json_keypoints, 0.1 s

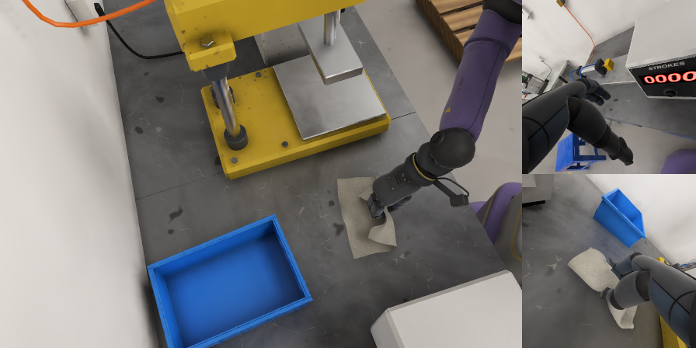R 245 -429 36, -3 3 -100, 65 -76 -4, 0, tips 17 38 104, 26 48 106, 7 48 106. L 353 -42 226, -8 0 -100, -100 0 8, 83, tips 17 11 104, 26 -92 107, 7 -92 107. Camera 618 -421 868, -35 -30 -89, -48 87 -11
{"right": {"points": [248.8, -432.7, 156.2, 238.5, -421.6, 36.8, 251.5, -436.7, 35.9], "thumb": [17.1, 37.9, 104.3], "index": [26.3, 47.5, 105.7], "middle": [7.2, 47.6, 105.8]}, "left": {"points": [362.3, -41.4, 345.8, 302.0, -41.6, 230.1, 404.3, -41.6, 222.3], "thumb": [16.8, 10.8, 104.2], "index": [26.3, -91.8, 106.5], "middle": [7.2, -91.8, 106.5]}}

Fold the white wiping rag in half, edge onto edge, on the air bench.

{"right": {"points": [260.6, -447.9, 162.1, 239.3, -422.8, 46.3, 251.9, -438.2, 42.4], "thumb": [22.6, 70.4, 82.5], "index": [26.3, 24.5, 90.1], "middle": [7.2, 35.3, 99.7]}, "left": {"points": [362.2, -41.2, 345.8, 301.9, -41.4, 230.1, 404.2, -41.4, 222.3]}}
